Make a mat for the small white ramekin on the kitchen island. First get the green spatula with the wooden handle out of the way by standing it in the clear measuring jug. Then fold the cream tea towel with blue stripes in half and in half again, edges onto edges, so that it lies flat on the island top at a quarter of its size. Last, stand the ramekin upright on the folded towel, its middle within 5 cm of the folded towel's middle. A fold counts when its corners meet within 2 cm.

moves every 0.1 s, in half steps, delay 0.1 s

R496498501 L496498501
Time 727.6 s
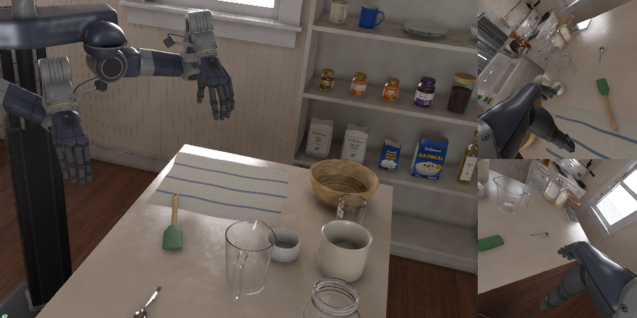C529 R415666528500600500549500413096t515488623i521606624m504606625r487607622l472604602e382668601 L489648591500600500451500587096t515512623i521394624m504394625r487393622l472396602e471646674

Lm500502500
Li498500500m500519499r500511501l500502501
Li496500500m500544485r500542494l502524507
Li495500500m501554462r502563467l506554496
Lm502539457r503549448l507560468
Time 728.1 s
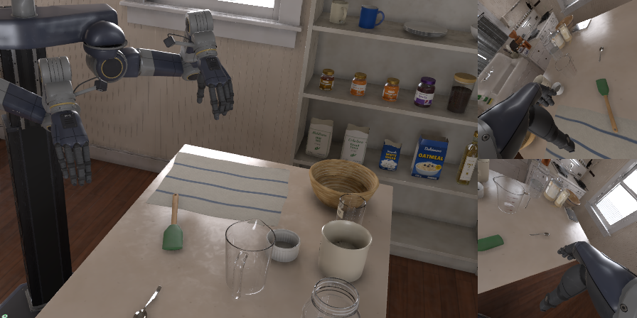C529 R415666528500600500549500413096t515488623i521606624m504606625r487607622l472604602e382668601 L489648591500600500451500587085t515512623i518395624m504430616r487425619l473413608e471646674

Li498500500m502516470r502521458l505537455
Lm501504488l501510466
Lm500501494
Lm500500496r500500498l500498495
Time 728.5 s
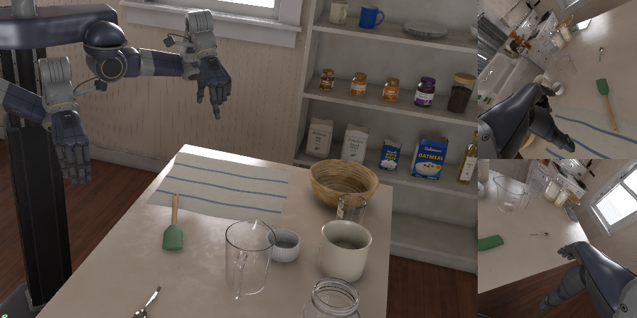C529 R415666528500600500549500413096t515488623i521606624m504606625r487607622l472604602e382668601 L489648591500600500451500587072t515512623i515395624m506456578r490460570l478462564e471646674

Rm500498500 Lr500500498l500499497
Ri498500500m500481499r500489501l500498501 Lr500500498l501500498
Ri496500500m500456485r500458494l502476507 Lr500500498
Ri495500500m502446462r502437467l506446496
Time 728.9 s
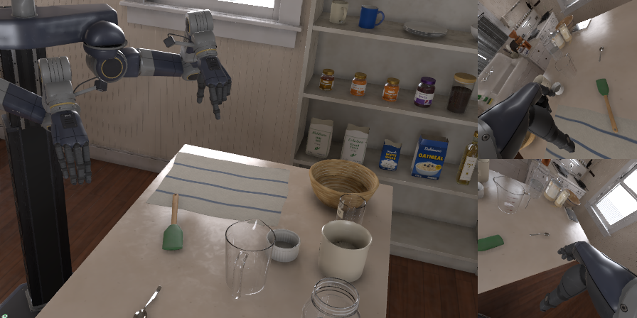C529 R415666528500600500549500413096t515488623i520606624m504593625r487598623l472602604e382668601 L489648591500600500451500587072t515512623i515394624m506456575r490461568l479461560e471646674

Rm502461457r503451448l507440468
Ri498500500m502484470l505463455 Lr500499499
Rl501490466
Rm500499494
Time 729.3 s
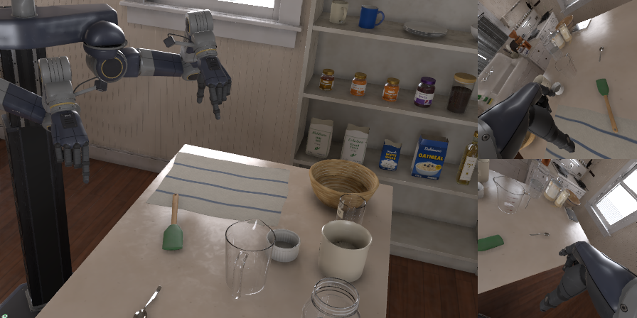C529 R415666528500600500549500413072t515488623i516605624m506544579r490539572l479537569e382668601 L489648591500600500451500587072t515512623i515394624m506456575r490460567l479461560e471646674

Rt500501500i500499500m500500496r500501495l500501494 Lt500499500i500501500
Rt500509501i500491501 L496502499499504498500t500491502i500509502
Rt500514501i500488501 L493508498499508498500t500488501i500512501
Rt500514499i500485495 L490518495499516496500t500487499i500515496
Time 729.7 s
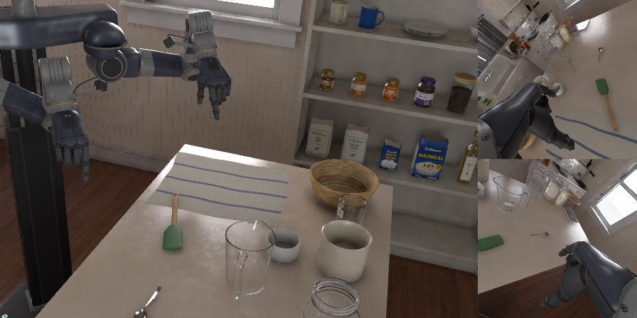C529 R415666528500600500549500413063t515494624i515599625m506544575r490540567l479539560e382668601 L489649591500600500453500588064t515507624i515400625m506456575r490460567l479461560e471646674

Rt500512493i500486489 L487526492496526495500t500489495i500512492
Rt500513485i500487483 L486534490496532495500t500489488i501513483
Rt501510485i501489488 L484538491496534495500t501488485i501511487
Rt501511489i501492494 L483538489496534493500t501490487i501510492
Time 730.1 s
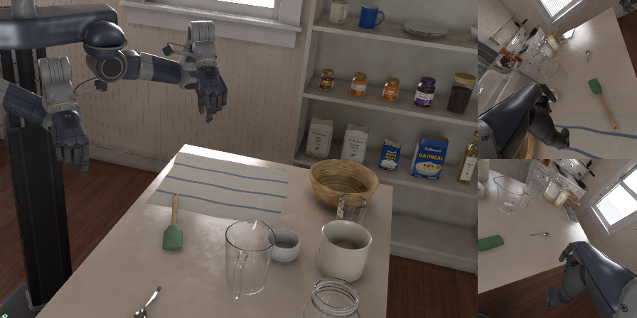C529 R415666528500600500549500413034t516513614i516579610m506544575r490540566l479539560e382668601 L487656589503600497472503596036t516490616i516421612m506456575r490460567l479461560e469654673

Rt500504496i500497499 L483538489496534493500t501488493i501508498e486540496
Rt500502498i500498500 L484538491497536492500t500490496i501507498m500500498r500500498l500499499e486536496
Rt500502499i500498499 L484538491497536492500t500496500i500503500m500500499r500500499l500499500e487536494
Rt501509498i502491497m500500497r500500498l500501498 L483538489496534493500e487536492
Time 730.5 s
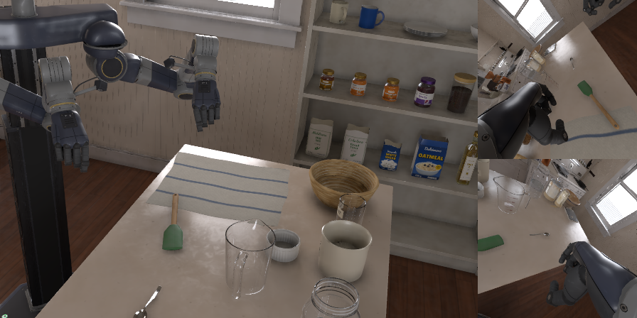C529 R415666528500600500549500413025t516519606i516573608m506544575r490540566l479539560e382668601 L484665586508599493500507600018t517476606i517431607m506456574r490460566l479461559e466663672

Rt500502500i500497500m500500499r500500499l500501500 L483538489496534493500m500500501e488534489
Rt500509498i501491497m500500498r500500498l500501498 L486538490496536495500t500500499i500502499e490530489
Rt500498501i499504502m500500502r500500501l500500501 L486540490496536495500t501491497i502510496m500500498r500500498l500500498e490528489
Rt500497501 L484540491496534493500t500499500i500499500m500500501r500500501l500501500
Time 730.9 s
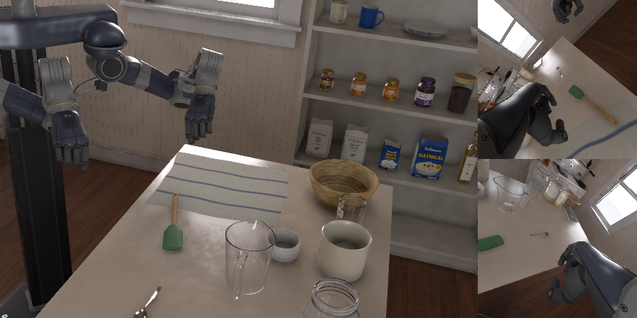C529 R415666528500600500549500413013t516527605i518565605m506544572r490540565l478540558e382668601 L481674583509599488527509596017t517476606i517432607m506456574r490460566l479460560e464671670

L483538489497534492500m500500501r500500501
L483538489497536492500
Ri500501500 L486538490496536493500
L486538490496534493500
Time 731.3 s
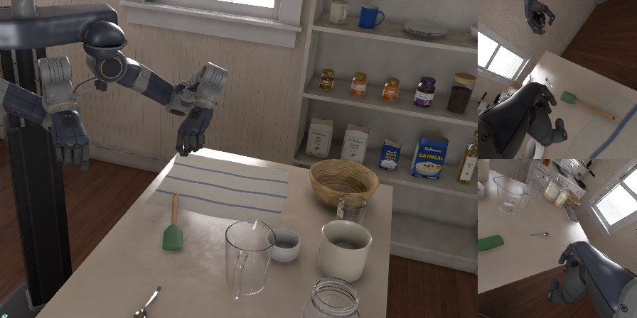C529 R415666528500600500549500413021t516522606i517571608m506544575r490540566l478539560e382668601 L478683581511598482552510585017t517475606i517430607m506456574r490460566l478461560e462676667

L484538491497534492500
L484538491497536492500e502506487
L485538488496536495500e504504486
L485538488496534495500e503506484
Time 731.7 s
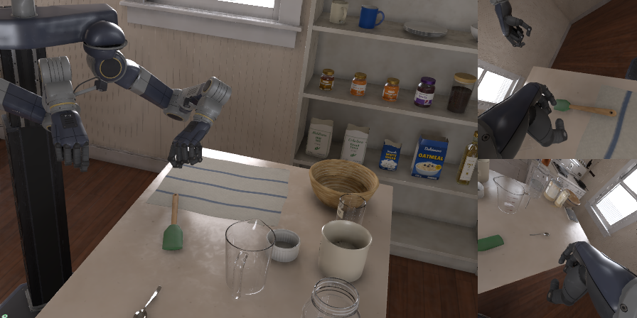C529 R415666528500600500549500413021t516522606i517572608m506544575r490540566l478539560e382668601 L476692578510597477574508567017t517476607i517430607m506456574r490460566l478461560e461679664

L486538490496534493500
L486538490496536493500
L486538490497536492500
L486538490497534492500
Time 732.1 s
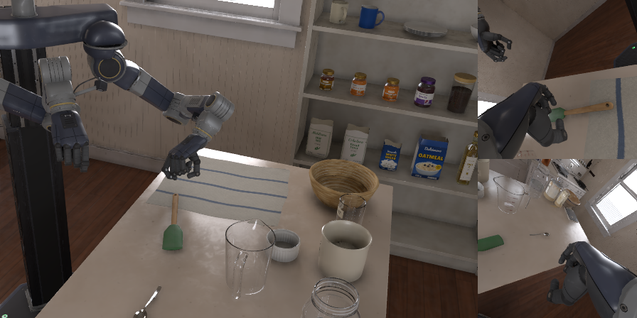C529 R415666528500600500549500413021t516522606i517572608m506544575r490540566l478539560e382668601 L473701575507596471590506544018t517476607i517430607m506456574r490460566l478461560e462681660

L486538490496534493500
L486538490496534493500
L486536490497532492500e512496481
L489528491498526494500e512494485
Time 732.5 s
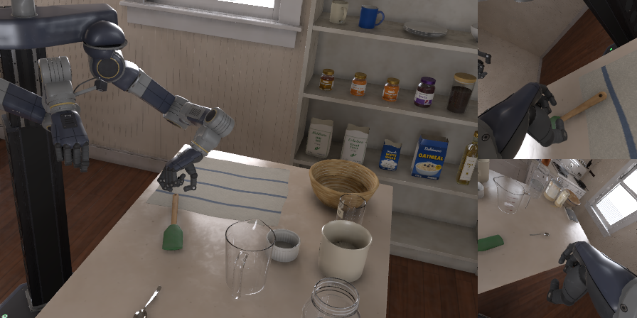C529 R415666528500600500549500413021t516522606i517572608m506544575r490540566l478539560e382668601 L470710572504594467598502519018t517476607i517430607m506456574r490460566l478461560e463682656

L492518494499518496500
L496508499499510498500
hold
hold
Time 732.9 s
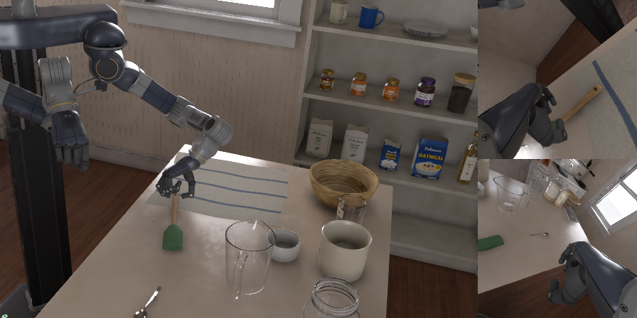C529 R415666528500600500549500413021t516522606i517572608m506544575r490540566l478539560e382668601 L469714571502594466600500507018t517476607i517430607m506456574r490460566l478461560e465681653

hold
hold
hold
R494498500 L496498499
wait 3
L497506503
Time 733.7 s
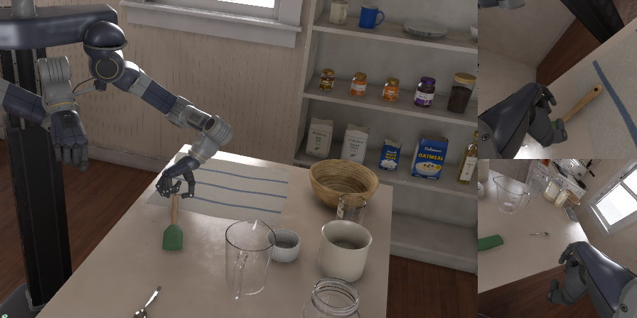C529 R414666527500600500549500413021t516522606i517572608m506544575r490540566l478539560e382668601 L469714571502594466600500507018t517476607i517430607m506456574r490460566l478461560e465681653

L495518504
L494532502
L494542502
R496500501 L496542501
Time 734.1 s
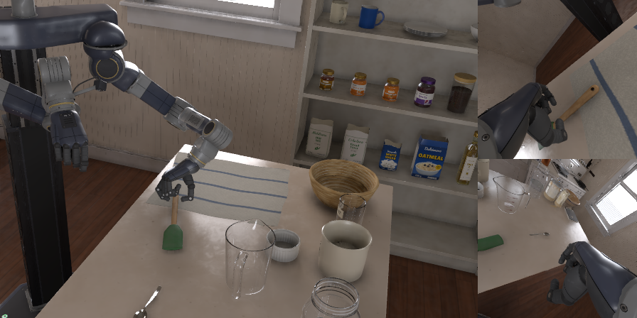C529 R414666527500600500549500413021t516522606i517572608m506544575r490540566l478539560e382668601 L469718571502594466600500507018t517476607i517430607m506456574r490460566l478461560e463683653

L498534501
L498522501
L496510501
L496502501
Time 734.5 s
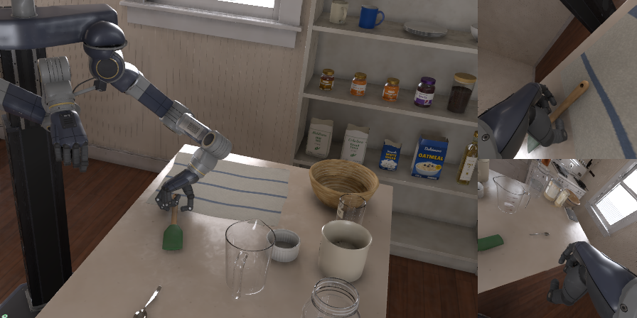C529 R414666528500600500549500413021t516522606i517572608m506544575r490540566l478539560e382668601 L469726571502594466600500507018t517476607i517430607m506456574r490460566l478461560e460686653

hold
hold
L498500501
hold
L498500501
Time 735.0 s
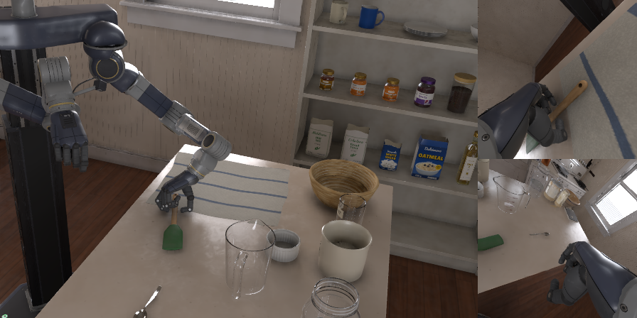C529 R414666528500600500549500413021t516522606i517572608m506544575r490540566l478539560e382668601 L469726571502594466600500507018t517476607i517430607m506456574r490460566l478461560e460686653

L496502501
hold
L498500501
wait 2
Lt501495500i500504501
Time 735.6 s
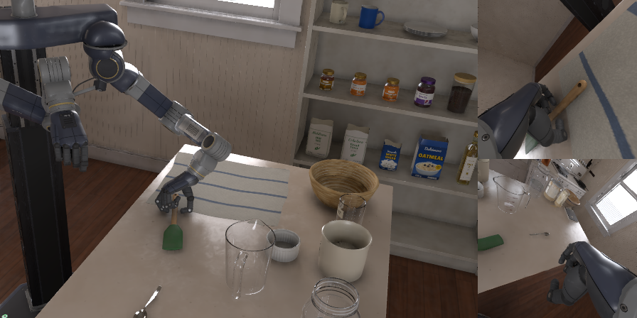C529 R414666528500600500549500413021t516522606i517572608m506544575r490540566l478539560e382668601 L469727571502594466600500507018t517476607i517430607m506456574r490460566l478461560e460687653

hold
Li501505501
Li501505500
Lt500499500i501505500
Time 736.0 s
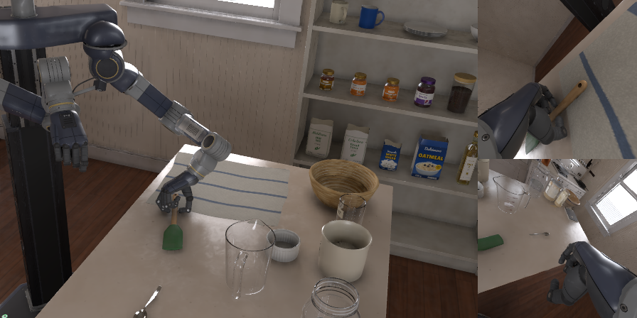C529 R414666528500600500549500413021t516522606i517572608m506544575r490540566l478539560e382668601 L469727571502594466600500507011t518471607i518434608m506456574r490460566l478461560e460687653

Lt500499500i500505500
Lt500497500i500505500
Lt500497500i500505500
Lt500500499i500501500
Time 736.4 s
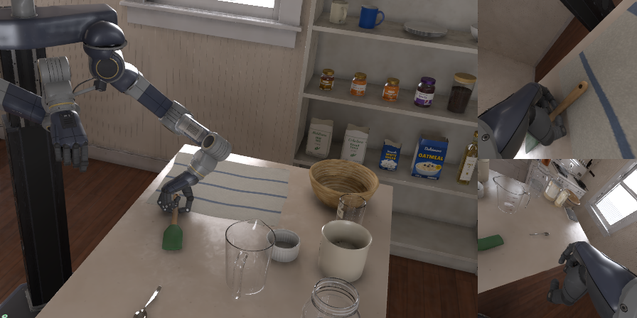C529 R414666528500600500549500413021t516522606i517572608m506544575r490540566l478539560e382668601 L469727571502594466600500507006t517469607i518439608m506456574r490460566l478461560e460686653

Lt501496497i501504497m500500498r500500499l500499499
L498500501t501491495i502509495m500500497r500500497l501500497
Lt501487494i502512493m500500497l501499497
Lt500493497i501508496m500500497r500500497
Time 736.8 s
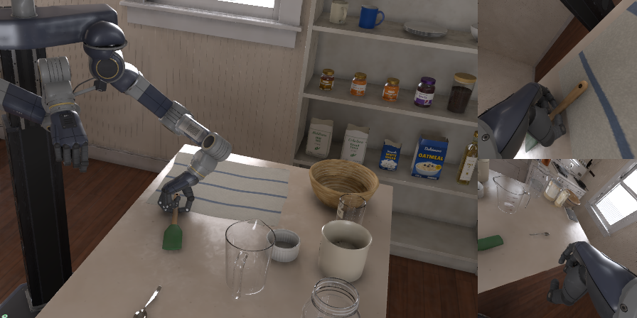C529 R414666527500600500549500413021t516522606i517572608m506544575r490540566l478539560e382668601 L469727571502594466600500507004t518467605i519441607m506456572r490460564l479461558e460687653

Lt501497499i501504498m500500497r500500497l501499498
L496500501t500498499m500500497r500500497l500500498
Lm500500497r500500497l500500498
Lt500497498i501506498m500500497r500500497l500500498
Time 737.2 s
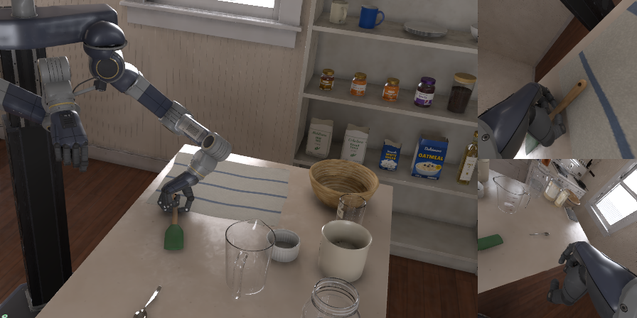C529 R414666528500600500549500413021t516522606i517572608m506544575r490540566l478539560e382668601 L469727571502594466600500507004t518467606i518440607m506456568r490460561l479460555e460687653

Lt500495498i501507497m500500497l500499498
Lt500494497i501508496m500500497r500499498l500499498
Lt500492496i502509495l500499498
Lt500491495i502511494m500499498r500499498
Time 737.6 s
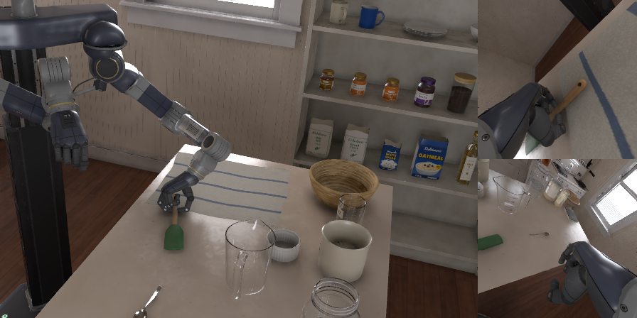C529 R414666528500600500549500413021t516522606i517572608m506544575r490540566l478539560e382668601 L469727571502594466600500507003t518467606i518441607m506456564r490459558l478459552e460687653

Lt500490495i502512494r500499499l500499499
hold
L498494501t501490495r499498499
L498482501
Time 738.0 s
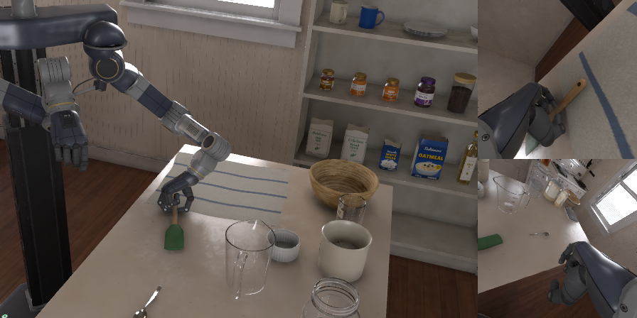C529 R414666528500600500549500413021t516522606i517572608m506544575r490540566l478539560e382668601 L469727571502594466600500507003t518466605i518441607m506455563r490458556l478458551e460687653

L497462499t501492496i502510494
L497442499t500497499i501506497m500500499
L499426496503494501500t500498499i501505497
L502416489505484502500e529468492
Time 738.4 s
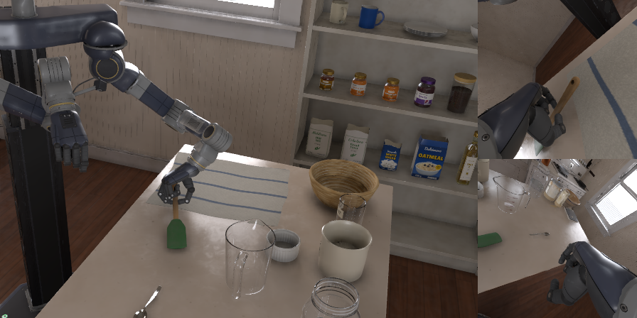C529 R414666528500600500549500413021t516522606i517572608m506544575r490540566l478539560e382668601 L469717571503594467600500508004t518466606i518440607m506455562r490457556l478458551e462685653

L506418481508474506500t500497498i502507496e531464487
L509428476511470507500t500495497i502508495e530466481
L510434473513468506500t500494497i502510495m500500501
L510434473513466506500t500492496i501511494
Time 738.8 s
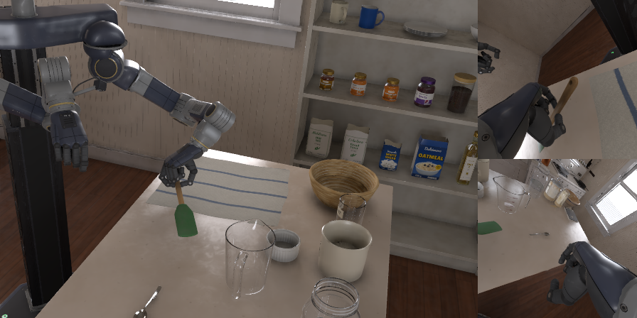C529 R414666528500600500549500413021t516522606i517572608m506544575r490540566l478539560e382668601 L471700567504597475596503527004t518466605i519440607m506455562r490457556l478458551e469677650

L508434474513466506500t500491495i501512493
L508436474513466506500
L511436475513466506500i503512493e526456478
L511436475512466504500e526450478
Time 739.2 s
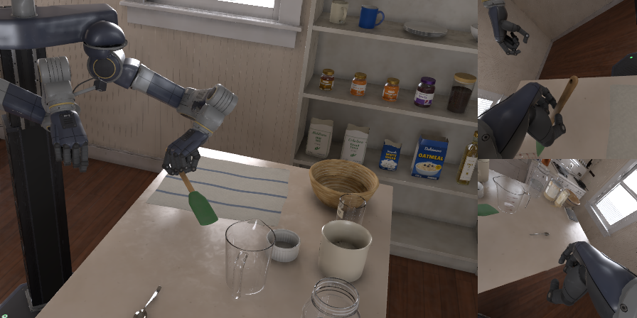C529 R414666528500600500549500413021t516522606i517572608m506544575r490540566l478539560e382668601 L474686561504599486585504552004t518466605i518440607m506455563r490457556l478458551e474670645

L510436473512466504500e522452478
L511438471511466507500
L513446470510466509500
L516452467508466510500
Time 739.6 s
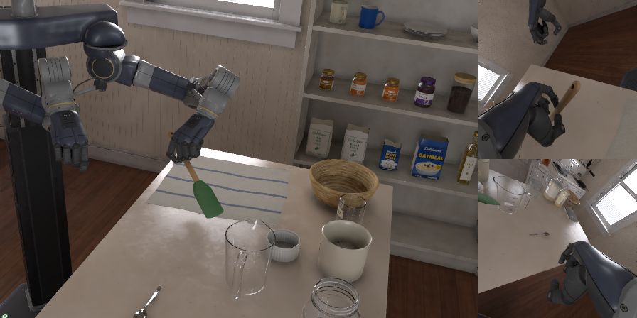C529 R414666528500600500549500413021t516522606i517572608m506544575r490540566l478539560e382668601 L477673555501600496569502573003t517466605i522441608m506455563r490457556l478458551e480659639

L519458464506468511500
L519464462506468513500t502491496i499512492
L520470459505466513500e505472473
L520472459502466512500e504474475
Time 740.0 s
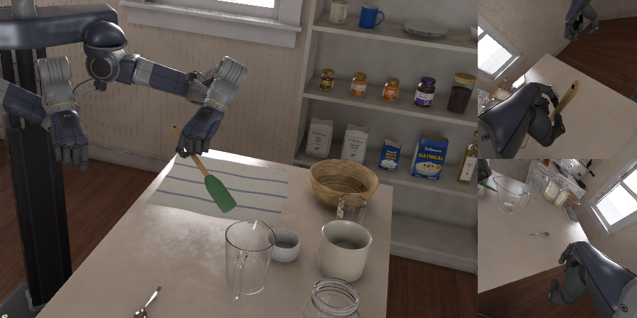C529 R414666528500600500549500413021t516522606i517572608m506544575r490540566l478539560e382668601 L482664547491600501548503588003t517466605i521441607m506455563r490457556l478458551e482652633

L520472459502468512500e502476476
L520472459503468514500
L520472459505466513500
L520470459505466513500
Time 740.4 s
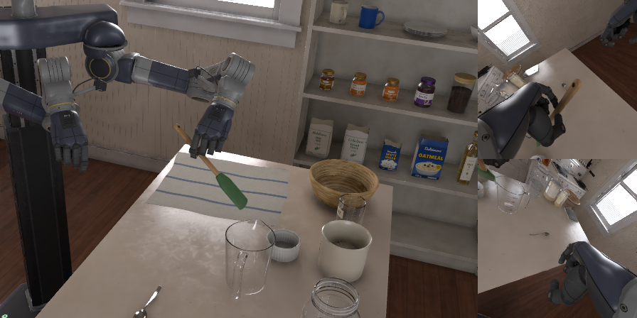C529 R414666528500600500549500413021t516522606i517572608m506544575r490540566l478539560e382668601 L487658537480598500523505597003t518466605i521441607m506455563r490457556l478458551e483646627

L520470461503466514500
L520472461502466512500
L520472461502468512500
L520474459502468512500
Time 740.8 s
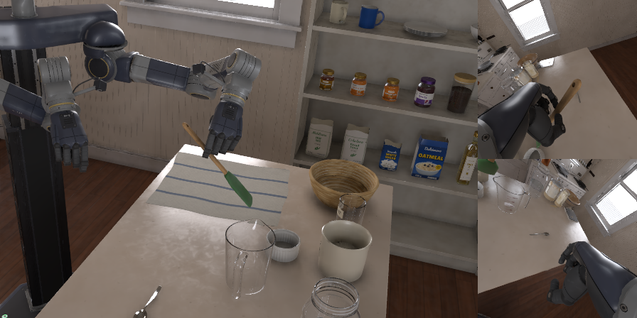C529 R414666527500600500549500413021t516522606i517572608m506544575r490540566l478539560e382668601 L492652528470595496497503600003t518466605i521441607m506455563r490457556l478458551e482640620

L518478460500466513500e496474476
L519482462496466512500t502491496
L521484463494466513500
L519488462493466511500
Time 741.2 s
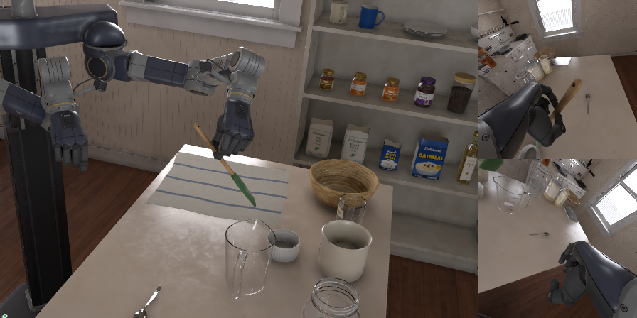C529 R414666527500600500549500413021t516522606i517572608m506544575r490540566l478539560e382668601 L497648519462592486471502596003t518466605i521441607m506455563r490457556l478458551e481636615

L519492462491466510500
L519494462491466510500
L517494463491468511500
L517492463491468511500
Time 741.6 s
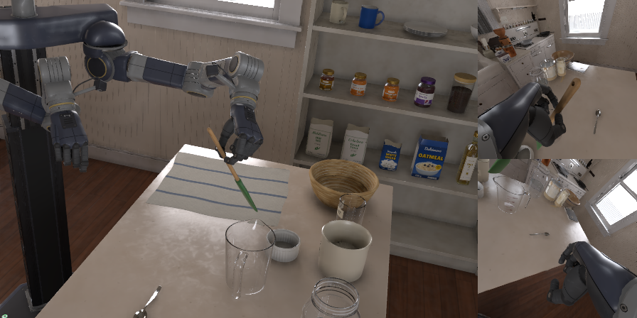C529 R414666528500600500549500413021t516522606i517572608m506544575r490540566l478539560e382668601 L502646509460587471447504585003t519466605i521441607m506455563r490457556l478458551e480636612

L517492464491466511500
L517492463491466510500t502493497i500511493e495496487
L517494463491466510500t502495498i500509494e494492487
L517492463489466510500t502496499i500508495m500500499
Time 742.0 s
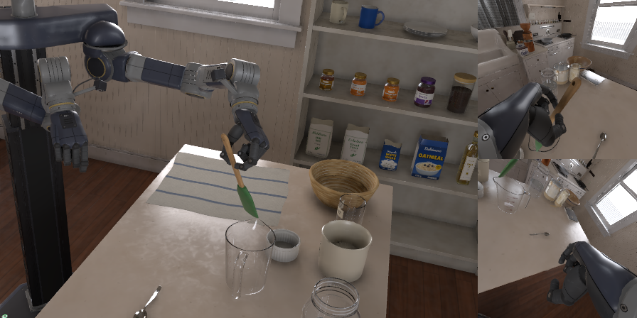C529 R414666527500600500549500413021t516522606i517572608m506544575r490540566l478539560e382668601 L507645500462580454427504568003t520466606i520441607m506455563r490457556l478458551e479635609

L515492463491468510500t500499499i500505497
L515494465491468511500t499498499i499505498
L511494471492474509500
L506494481496482506500
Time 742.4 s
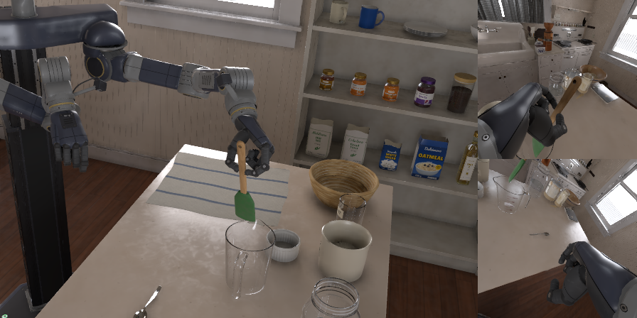C529 R414666527500600500549500413021t516522606i517572608m506544575r490540566l478539560e382668601 L512644491468573440412501548004t520467606i518441607m506455562r490457556l478458551e478634604

L501494491497488503500
hold
hold
hold
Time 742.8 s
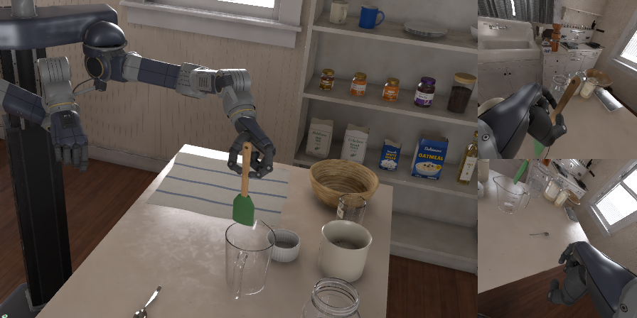C529 R414666528500600500549500413021t516522606i517572608m506544575r490540566l478539560e382668601 L513643489471572437409500542004t520467607i518441607m506455562r490457556l478458551e477633602

hold
L496498501
hold
L501500504
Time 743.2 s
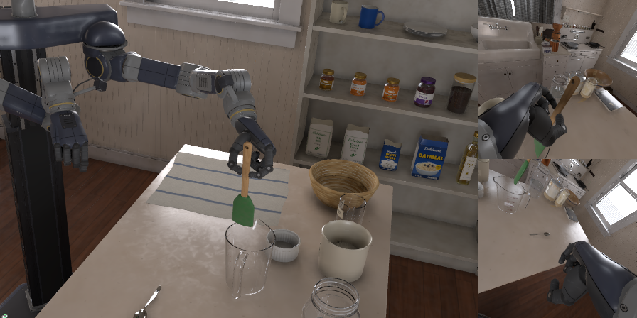C529 R414666527500600500549500413021t516522606i517572608m506544575r490540566l478539560e382668601 L513643489471572437409500542004t520467607i518441607m506455562r490457556l478458551e477633602

L508502506
L520506510
L527514512
L520542508
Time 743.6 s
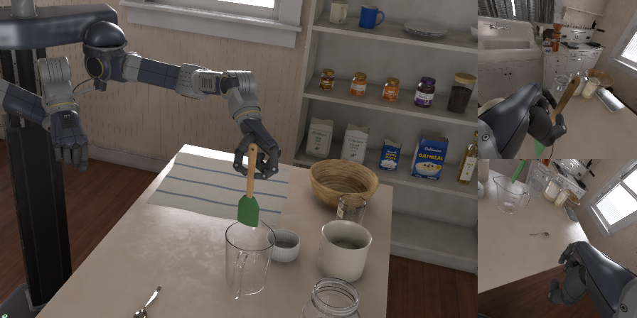C529 R414666528500600500549500413021t516522606i517572608m506544575r490540566l478539560e382668601 L517645490471572437409500542005t520467607i518441607m506455562r490457556l478458551e477634602

L508566504
L499578503e503540509
L496578501e501538508
L497578503t499497498i501505497e498542505
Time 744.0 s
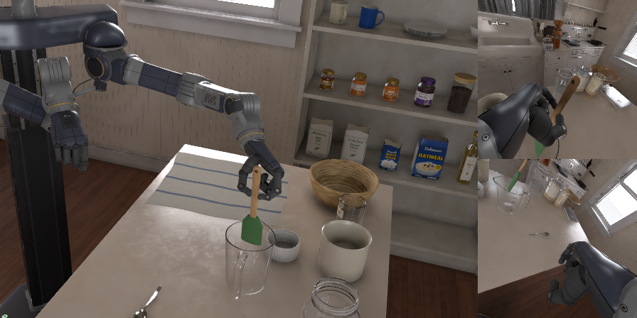C529 R414666527500600500549500413021t516522606i517572608m506544575r490540566l478539560e382668601 L519660491471572437409500542005t520467607i518441607m506455562r490457556l478458551e477641604

L495576504e495542504
L496570501
L496558501
L494542502
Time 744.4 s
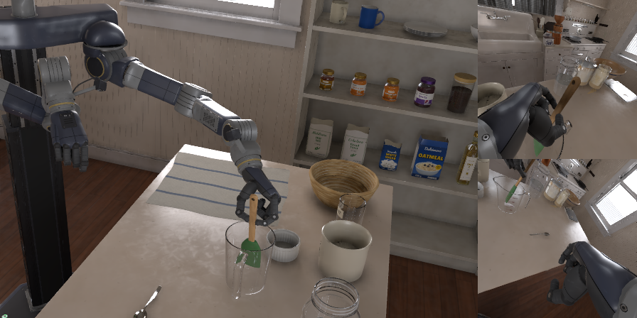C529 R414666528500600500549500413021t516522606i517572608m506544575r490540566l478539560e382668601 L519677491471572437409500542004t519467606i518441607m506455562r490457556l478458551e476650605

L496526501
L496514501
L494508502
hold
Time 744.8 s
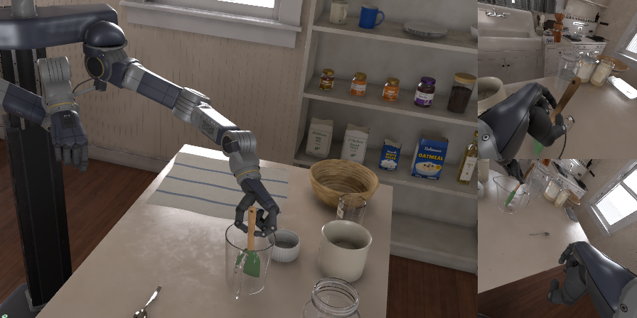C529 R414666528500600500549500413021t516522606i517572608m506544575r490540566l478539560e382668601 L519683491471572437409500542005t519467606i518440607m506455562r490457556l478458551e475654605

hold
hold
hold
hold
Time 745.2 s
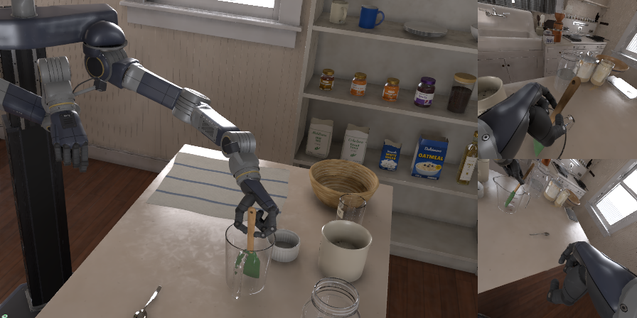C529 R414666528500600500549500413021t516522606i517572608m506544575r490540566l478539560e382668601 L519683491471572437409500542005t519467606i518440607m506455562r490457556l478458551e475654605

hold
L495496504
Lt498497498
hold
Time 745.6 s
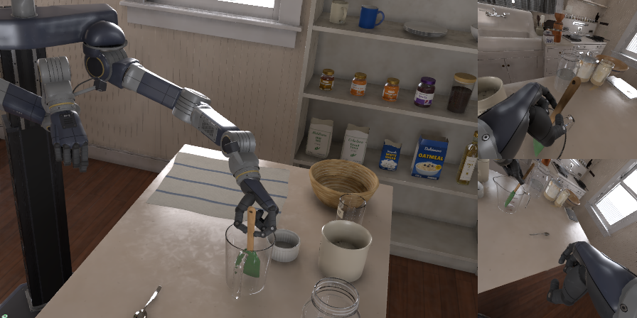C529 R414666527500600500549500413021t516522606i517572608m506544575r490540566l478539560e382668601 L519683491471572437409500542005t519467606i518440607m506455562r490457556l478458551e475654605

L496498501
Lt500498500i501505498
Lt500499500i500502499
L496496501t501501500i500499500
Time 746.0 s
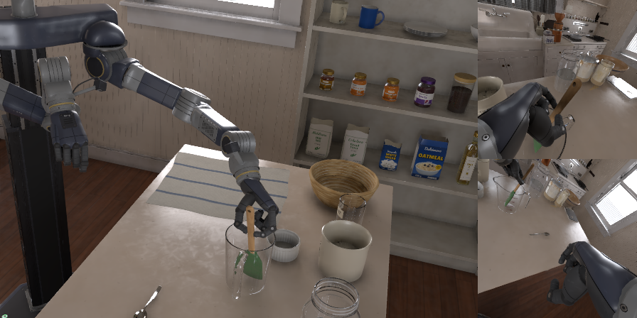C529 R414666528500600500549500413021t516522606i517572608m506544575r490540566l478539560e382668601 L519683491471572437409500542005t518468607i518440607m506455562r490457556l478458551e475654605

Lt501502500i500498500
Lt501503499i500497499
Lt500505501i500496500
Lt499509500i499491500m500501505r500502504l501502503
